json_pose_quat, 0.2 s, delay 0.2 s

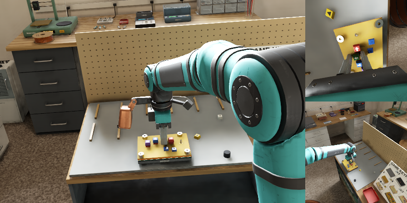R 757 -73 789, 0 0 -100, -93 38 0, 27. Base. Camera -30 287 1412, 81 -34 -49, -42 -91 -6
{"arm": {"position": [0.757, -0.073, 0.789], "rotation": [0.001, -0.557, 0.830, -0.001], "gripper": 0.027}, "base": [0.000, 0.000, 0.000]}

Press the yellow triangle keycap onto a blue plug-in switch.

{"arm": {"position": [0.756, -0.073, 0.803]}}
